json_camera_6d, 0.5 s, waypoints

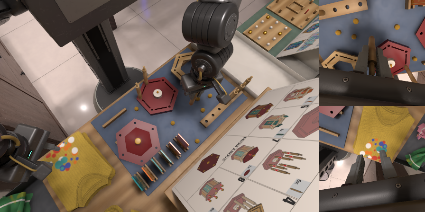R -289 133 448, 1 36 93, -23 91 -35, 31. L 122 -39 579, 1 36 93, -95 29 -10, 15. Base. Camera 703, -1 -36 -93
{"right": {"position": [-0.289, 0.133, 0.448], "rotation": [0.974, 0.208, -0.090, -0.226, 0.909, -0.349], "gripper": 0.031}, "left": {"position": [0.122, -0.039, 0.579], "rotation": [0.309, 0.884, -0.350, -0.951, 0.293, -0.099], "gripper": 0.015}, "base": [0.000, 0.000, 0.000]}

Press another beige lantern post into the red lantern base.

{"right": {"position": [-0.289, 0.133, 0.448], "rotation": [0.974, 0.208, -0.090, -0.226, 0.910, -0.349], "gripper": 0.031}, "left": {"position": [0.008, -0.037, 0.579], "rotation": [-0.279, 0.897, -0.342, -0.960, -0.256, 0.111], "gripper": 0.000}, "base": [0.000, 0.000, 0.000]}
